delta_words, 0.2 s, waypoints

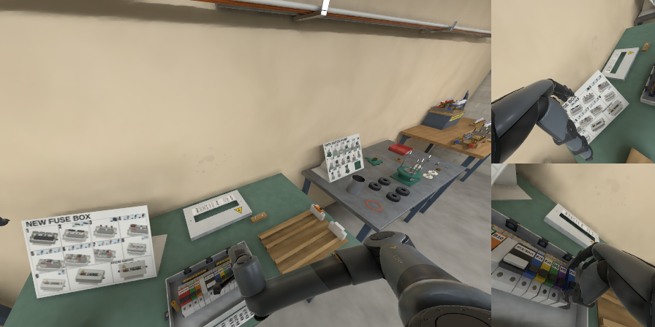R -34 675 296, 2 100 4, -29 -3 96, 23, tips 14 20 123, 26 74 125, 6 45 64, -14 43 57. L -545 303 164, 0 100 0, -1 0 -100, 96, tips 17 13 122, 29 -106 123, 6 -107 125, -18 -107 121. Base. Head -14 34. Camera 1605, 0 56 83, 100 0 0

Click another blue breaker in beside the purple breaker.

R up 4 tipaway 0 close 15t504521495i498479494m500500500r500500500 L right 0t500500500i500500500m500500500 B500500500 E500500
